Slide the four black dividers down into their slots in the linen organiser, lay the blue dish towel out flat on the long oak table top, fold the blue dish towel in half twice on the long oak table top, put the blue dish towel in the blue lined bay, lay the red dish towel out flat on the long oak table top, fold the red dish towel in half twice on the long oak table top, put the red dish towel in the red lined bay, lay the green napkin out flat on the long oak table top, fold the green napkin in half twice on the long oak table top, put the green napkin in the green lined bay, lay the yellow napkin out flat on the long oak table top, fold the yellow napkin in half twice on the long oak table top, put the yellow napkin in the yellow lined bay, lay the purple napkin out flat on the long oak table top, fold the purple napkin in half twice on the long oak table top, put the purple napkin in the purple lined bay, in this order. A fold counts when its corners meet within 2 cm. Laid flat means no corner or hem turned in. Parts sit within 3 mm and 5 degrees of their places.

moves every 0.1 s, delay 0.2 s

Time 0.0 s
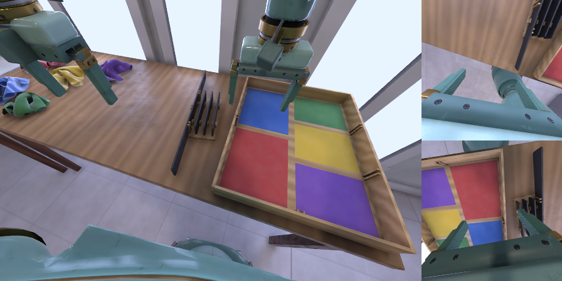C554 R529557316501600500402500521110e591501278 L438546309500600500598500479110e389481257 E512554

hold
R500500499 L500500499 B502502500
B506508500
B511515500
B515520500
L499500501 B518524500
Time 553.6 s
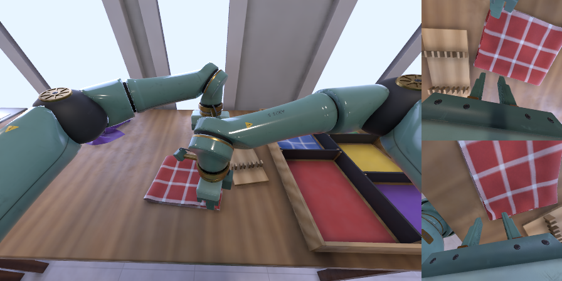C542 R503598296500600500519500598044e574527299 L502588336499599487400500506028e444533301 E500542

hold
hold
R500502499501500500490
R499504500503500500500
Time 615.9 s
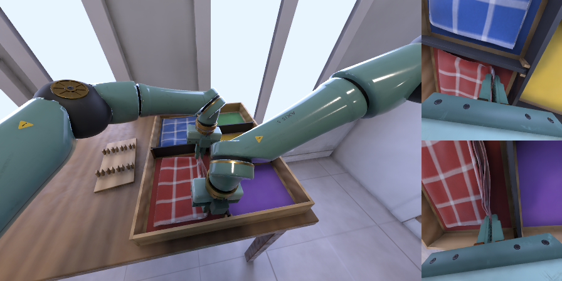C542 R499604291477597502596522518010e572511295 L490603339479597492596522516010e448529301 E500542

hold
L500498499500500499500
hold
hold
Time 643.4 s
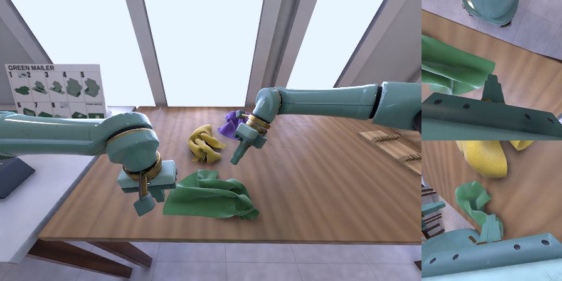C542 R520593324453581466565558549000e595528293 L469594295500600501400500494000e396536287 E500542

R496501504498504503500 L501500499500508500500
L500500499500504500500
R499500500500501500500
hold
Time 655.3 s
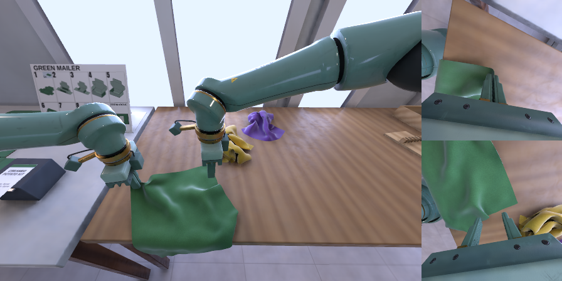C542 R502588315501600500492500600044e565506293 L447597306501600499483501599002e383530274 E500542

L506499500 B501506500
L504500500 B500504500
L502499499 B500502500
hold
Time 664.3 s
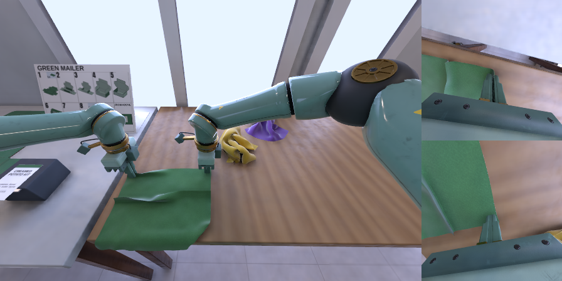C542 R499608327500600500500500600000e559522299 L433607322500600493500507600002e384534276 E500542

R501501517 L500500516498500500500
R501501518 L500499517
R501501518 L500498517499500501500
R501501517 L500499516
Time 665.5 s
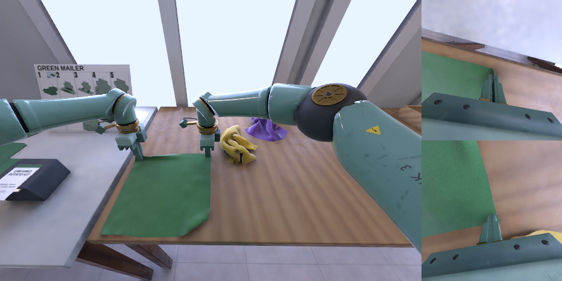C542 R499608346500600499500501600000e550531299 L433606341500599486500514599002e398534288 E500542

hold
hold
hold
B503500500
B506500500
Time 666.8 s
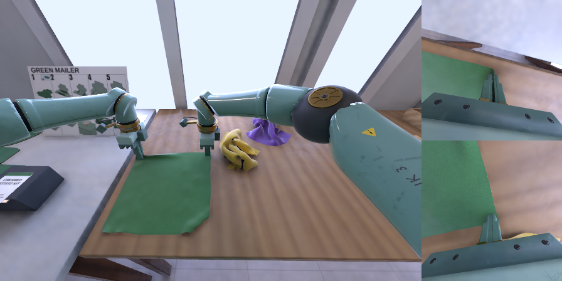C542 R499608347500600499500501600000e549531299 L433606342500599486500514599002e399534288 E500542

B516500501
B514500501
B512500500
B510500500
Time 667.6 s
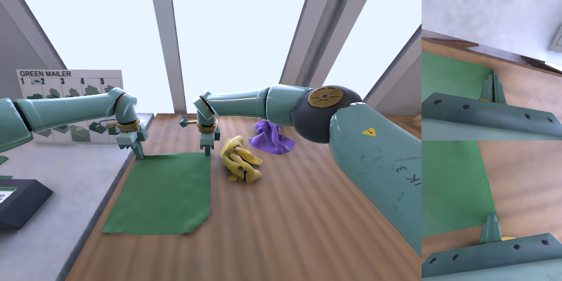C542 R499608347500600499500501600000e549531299 L433606342500599486500514599002e399534288 E500542

hold
hold
R500497500
R500494500
R500490499
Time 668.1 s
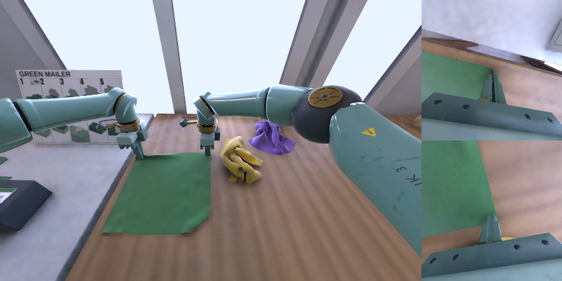C542 R499608347500600499500501600000e549531299 L433606342500599486500514599002e399534288 E500542

R500488499
R500490499
R500492499
hold
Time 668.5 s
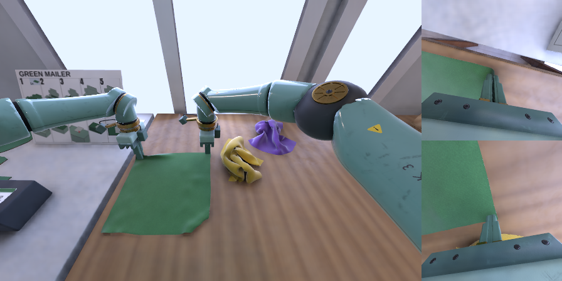C542 R499604347500600499500501600000e549529299 L433606342500599486500514599002e398534288 E500542

R500498499
hold
hold
R500499497500503500540
R499498494500506500540
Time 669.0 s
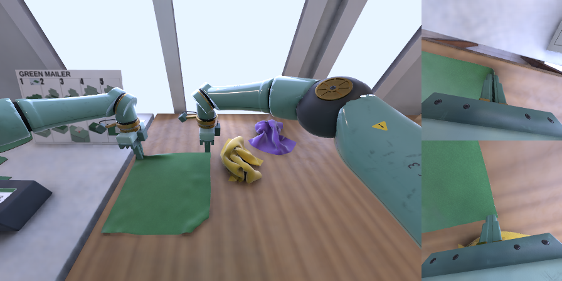C542 R499602347500600499500501600000e549528299 L433606342500599486500514599002e399534288 E500542

R499496490500510500540
R499495487500514500510
R499495484500517500500
R499495483500518500500
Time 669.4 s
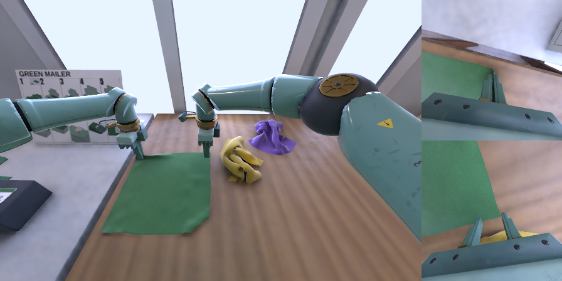C542 R499602345500600499509501600043e551526299 L433606342500599486500514599002e399534288 E500542

R499495483500518500500
R498495483500518500500
R498495483500518500500
R499495484500518500500
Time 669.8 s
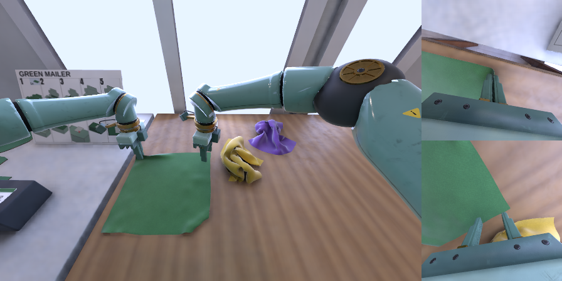C542 R498600338500600500535500594044e554521298 L433606342500599486500514599002e399534288 E500542

R499496484499517500500
R499497484499517500500
R499497483500518500500
R499497482500518500500
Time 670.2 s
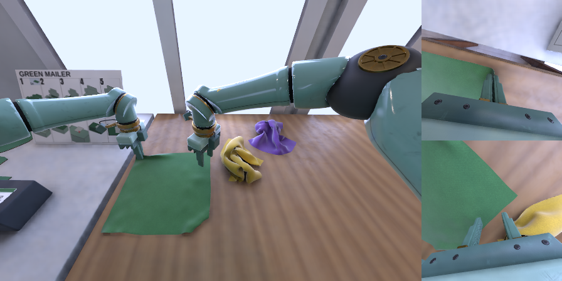C542 R497598331500600499559500581044e557518298 L433606342500599486500514599002e399534288 E500542

R500498481500518500500
R500500480500518499500
R501501479500518499500
R500501479500517500500
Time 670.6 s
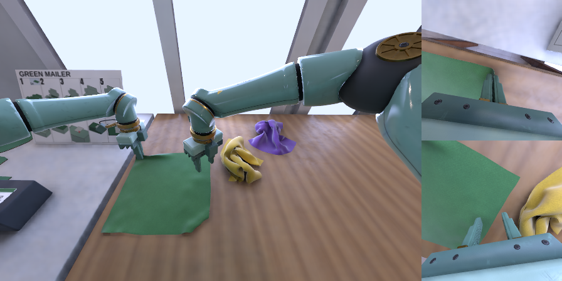C542 R497597324500600500578500562044e559515297 L433606342500599486500514599002e399534288 E500542

R500501479500517500500
R500501479500518499500
R499501479500518500500
R499502480499518500500e498495498
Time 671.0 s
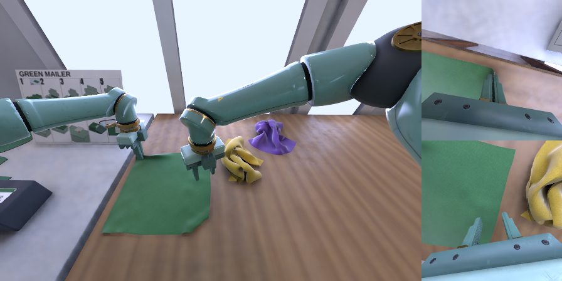C542 R497598315500600500592500539044e560512296 L433606342500599486500514599002e398534288 E500542

R500502481499517500500
R500502482500516499500
R500501486500512499500
R500500491500507500500
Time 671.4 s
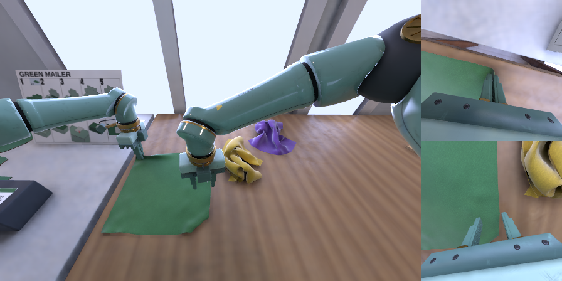C542 R497599306501600500599499513044e560510295 L433606342500599486500514599002e399535288 E500542

R500500495500503500500
R500500498500501500500
hold
hold
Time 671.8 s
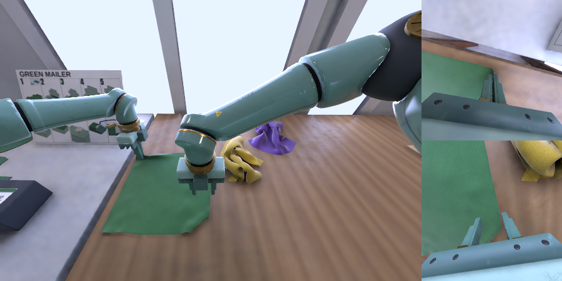C542 R497600302501600500600499500044e559510295 L433606342500599486500514599002e399535288 E500542

R500501498
R499504496500500501500
R499509493500500502500
R500512491500500502500
R500514492500500502500
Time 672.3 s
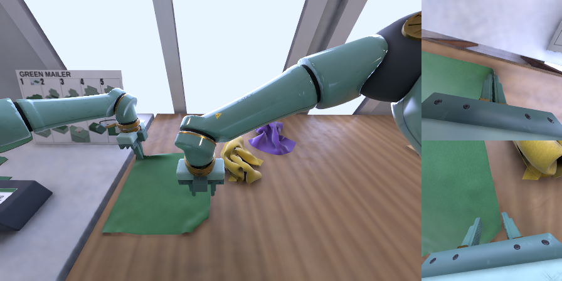C542 R496601301501600500600499500044e559510295 L433606342500599486500514599002e399535288 E500542

R500515495
R500512498500500501500
R500508500
hold
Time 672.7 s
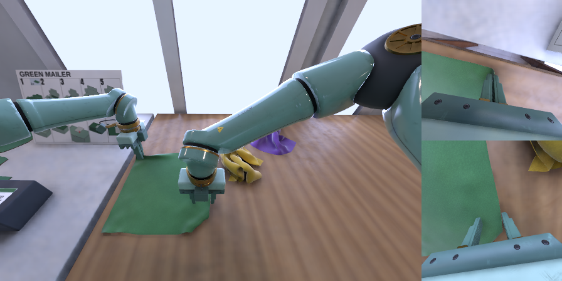C542 R496607298498600500600502500044e559514296 L433606342500599486500514599002e399535288 E500542

hold
hold
R500503500500500500497
R500503500500500500496
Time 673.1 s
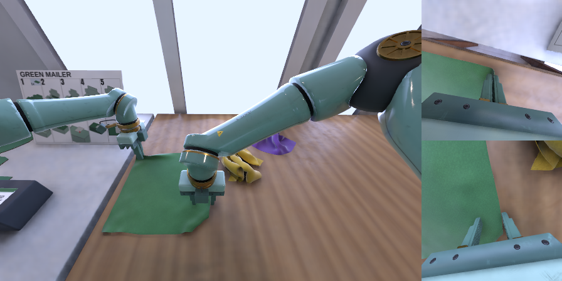C542 R496608299498600500600502500044e559515297 L433606342500599486500514599002e399535288 E500542

hold
R500503500499500501497
hold
R500503499500500501497
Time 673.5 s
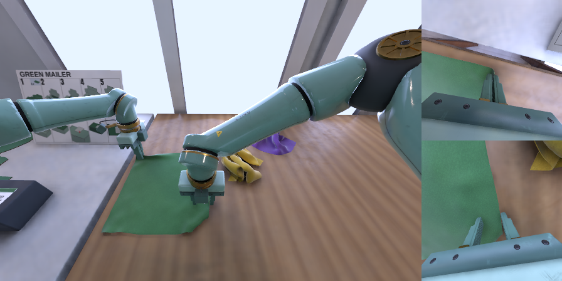C542 R496608299499600500600501500040e558514297 L433606342500599486500514599002e399535288 E500542

hold
R500503499500499501497
hold
R500503500499500500497
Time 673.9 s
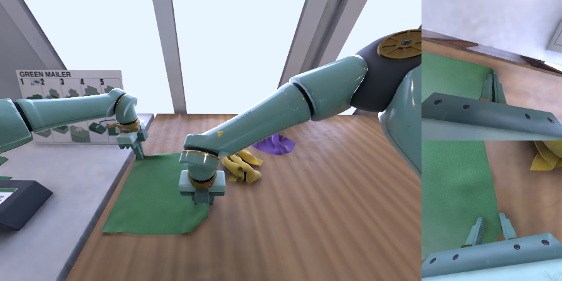C542 R496608299498600500600502499034e559514297 L433606342500599486500514599002e399535288 E500542

hold
R499503499499500501497
hold
R500503499500500500497
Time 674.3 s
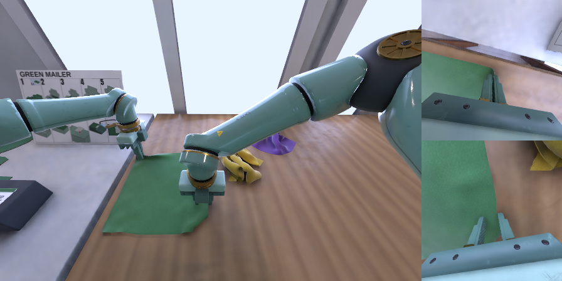C542 R497608299498600500600502500029e559515297 L433606342500599486500514599002e399535288 E500542

hold
R500503499500500500497
hold
R500503499499499500497
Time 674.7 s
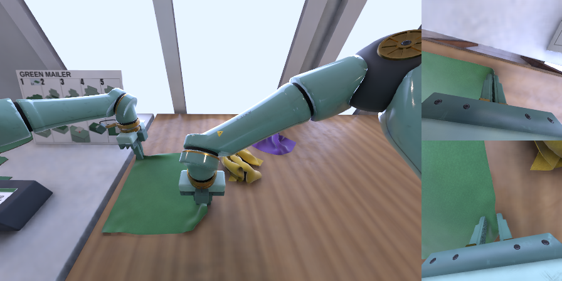C542 R496608299498600500600502499023e559515297 L433606342500599486500514599002e399535288 E500542

hold
R500503500500500500497
hold
R500503499500500500497
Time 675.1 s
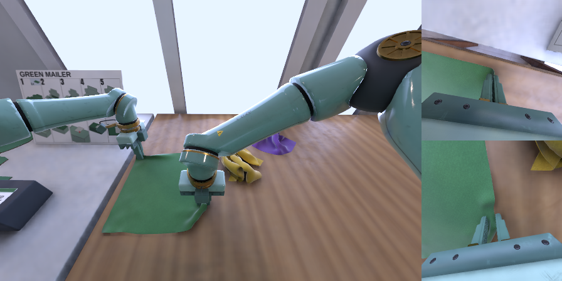C542 R496608298498600500600502500018e559515297 L433606342500599486500514599002e399535288 E500542

hold
R500503499499500500497
hold
hold
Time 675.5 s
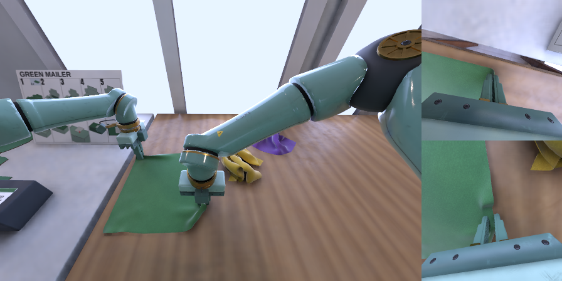C542 R496608299498600500600502500013e559515297 L433606342500599486500514599002e399535288 E500542

hold
hold
R500503499500500500497
R500503499500500500505
R501503499500499500505
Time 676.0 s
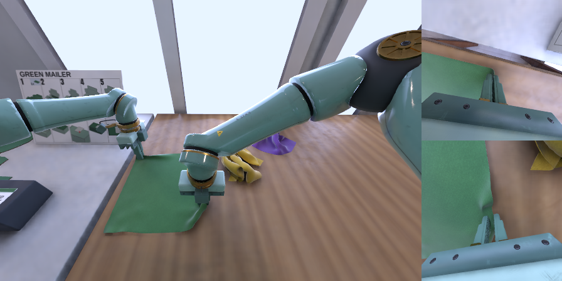C542 R496608299498600500600502499010e559515297 L433606342500599486500514599002e399535288 E500542

R501503500499499500505
R500503500499500500505
R500503500500500500505
R500503499500500500505
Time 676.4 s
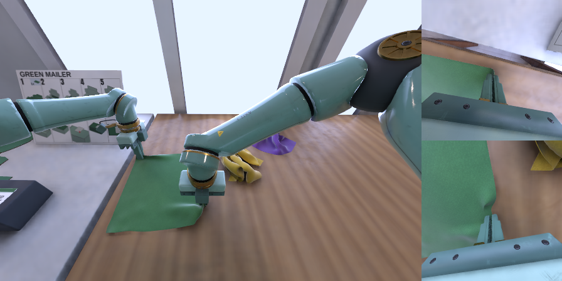C542 R496608299498600500600502500002e559515297 L433606342500599486500514599002e399535288 E500542

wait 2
R500500499
R500497499
R499490500500500499500
R497484500
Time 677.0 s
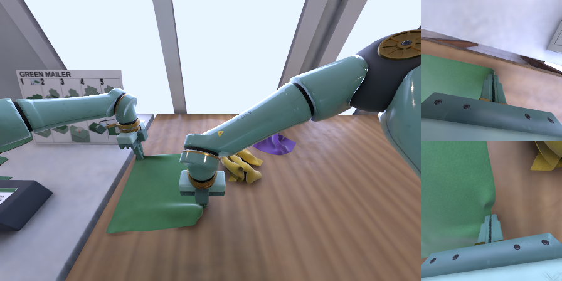C542 R496608298498600500600502500002e559515297 L433606342500599486500514599002e399535288 E500542

R497481501500500499500
R497481501
R496481502
R496481501
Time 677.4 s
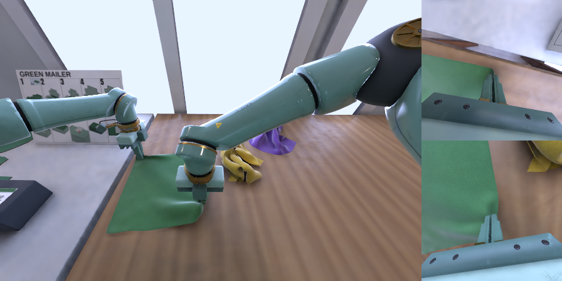C542 R495602299499600500600501500002e559511296 L433606342500599486500514599002e399534288 E500542

R496481501
R495481502
R495482502
R495483502
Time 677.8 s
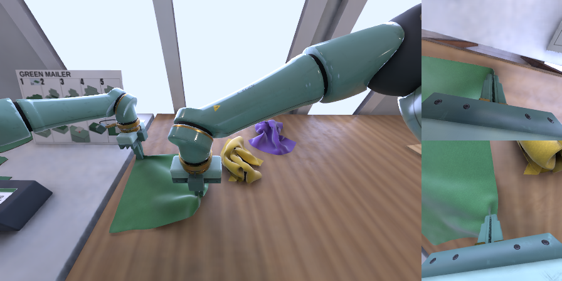C542 R494594299499600500600501500002e559507294 L433606342500599486500514599002e399535288 E500542

R497488501
R498493500
R499496500
hold
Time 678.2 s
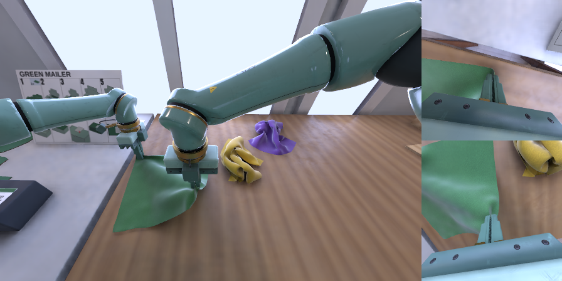C542 R492587301499600500600501500002e558504292 L433606342500599486500514599002e399535288 E500542

hold
hold
R499499499498500500500
R499498499496500500500 L501500498
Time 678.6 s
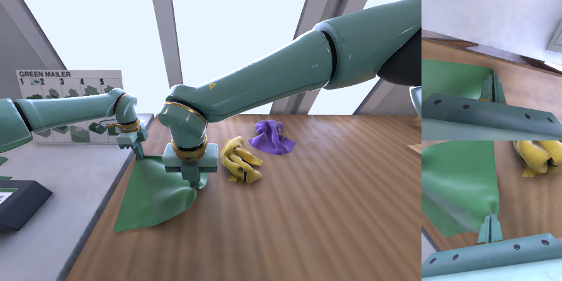C542 R491586301499600500600501500002e558504292 L433606342500599486500514599002e399535288 E500542

R498496499492500500500
R496495498489500500500 L500499497
R496494498487500500500 L499499496
R496494498487500500500 L499499496
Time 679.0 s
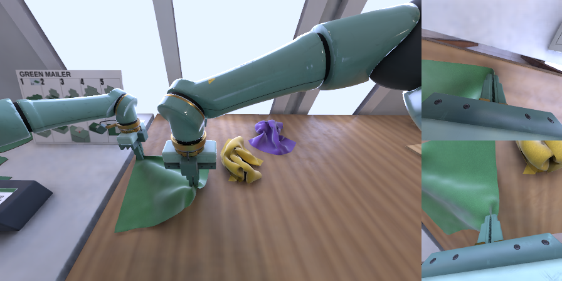C542 R491585300499600491600501500002e558505293 L434606341500599486500514599002e398535288 E500542

R496493498487500500500 L500499496
R496493498487500500500 L500499496499500500500
R496493499487500500500 L500500496
R496493499487500500500 L501500497
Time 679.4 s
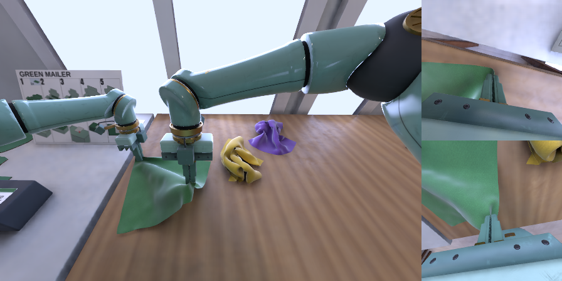C542 R489582300499596471600501499002e556510295 L433606340500599486500514599002e397534287 E500542

R496493498487500500500 L500500497
R496493498488500500500 L500499497
R497495499491500500500 L500499497
R498497499495500500500
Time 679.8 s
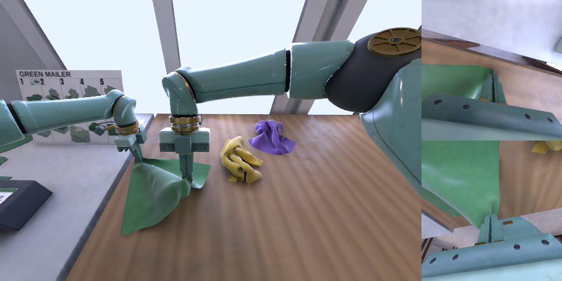C542 R487579299499588453600501499002e552514296 L433606338500599486500514599002e397534287 E500542

hold
R500499499499500500500 L500499499
hold
R500500500
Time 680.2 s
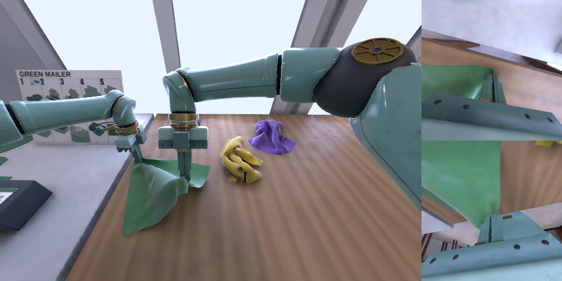C542 R486578299499585447600501499002e550516296 L433606338500599486500514599002e396534286 E500542

hold
hold
hold
R501501496 L500499497
R501503492 L501499495
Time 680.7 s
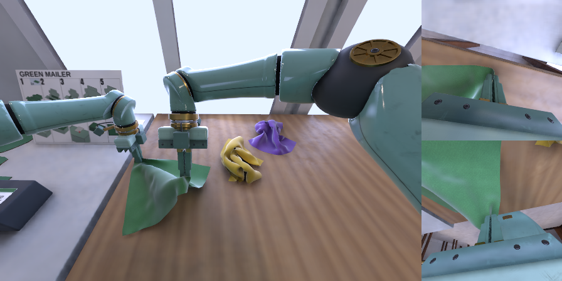C542 R486578299499584447600501499002e550517296 L433606338500599486500514599002e396534286 E500542

R501505487 L501499492
R502506482 L501500490
R502507478 L501500488
R503508478 L501499488
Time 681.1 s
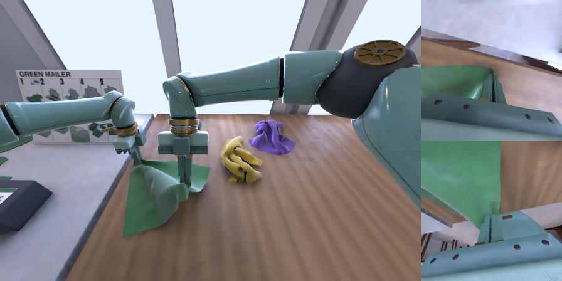C542 R486580295499585447600501499002e551517297 L434606335500599486500514599002e395534285 E500542

R503511485 L500499492
R503514495 L500499498
R503517504502500499500 L500499504
R503519511504500500500 L500499509
